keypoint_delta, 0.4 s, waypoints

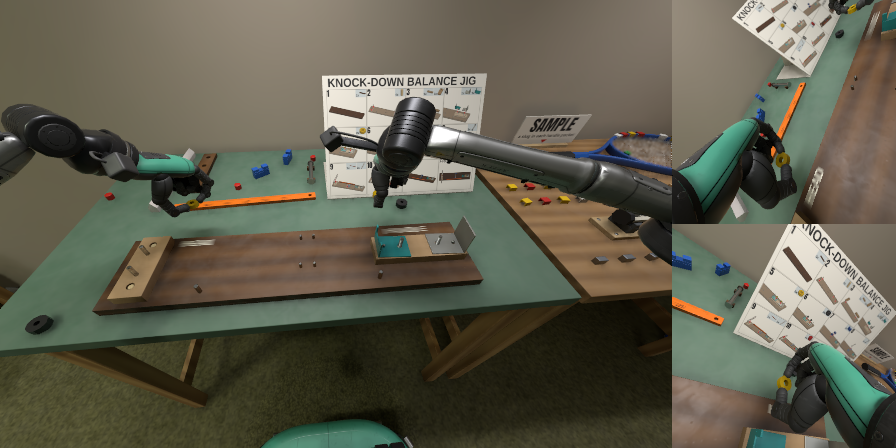R 94 329 397, 0 100 1, 16 -1 99, 8, tips 18 31 106, 18 62 108, 6 44 64, -10 41 58, -22 41 52. L -282 329 363, -1 100 0, -52 0 -86, 8, tips 18 -30 106, 18 -63 108, 6 -44 64, -10 -42 58, -21 -42 52. Base. Head -5 38. Camera 434, 1 72 70, 100 -1 0

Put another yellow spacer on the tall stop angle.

R521501468503499502498499494t499501500i501495497m500500500r500501499l501500501 L573498488503499507497499490t500498498i501505498m500500500r500500501l501501501 B500500500
